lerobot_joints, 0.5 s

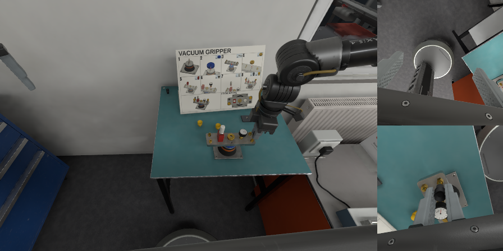R joints 109 40 -121 118 -67 4 89, 463 -285 133, 0 0 -100, -97 23 0, 16. L joints 161 41 -134 120 -76 47 -168, 391 340 421, 0 0 -100, 61 -79 0, 110. Torso joints 754. Base. Camera 126 -7 624, 63 -5 -78, -9 -100 0
{"right_j1.pos": 109.4, "right_j2.pos": 39.6, "right_j3.pos": -121.0, "right_j4.pos": 118.4, "right_j5.pos": -66.9, "right_j6.pos": 4.5, "right_j7.pos": 88.9, "right_grip.pos": 15, "left_j1.pos": 161.2, "left_j2.pos": 41.3, "left_j3.pos": -133.5, "left_j4.pos": 120.2, "left_j5.pos": -76.4, "left_j6.pos": 46.9, "left_j7.pos": -168.1, "left_grip.pos": 100, "t1.pos": 754.1, "forward.pos": 0.0, "left.pos": 0.0, "turn_left.pos": 0.0}

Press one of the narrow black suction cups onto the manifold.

{"right_j1.pos": 108.1, "right_j2.pos": 39.5, "right_j3.pos": -121.3, "right_j4.pos": 117.9, "right_j5.pos": -66.3, "right_j6.pos": 3.3, "right_j7.pos": 88.6, "right_grip.pos": 13, "left_j1.pos": 161.2, "left_j2.pos": 41.3, "left_j3.pos": -133.5, "left_j4.pos": 120.2, "left_j5.pos": -76.4, "left_j6.pos": 46.9, "left_j7.pos": -168.1, "left_grip.pos": 100, "t1.pos": 754.1, "forward.pos": -0.1, "left.pos": 0.0, "turn_left.pos": 0.0}
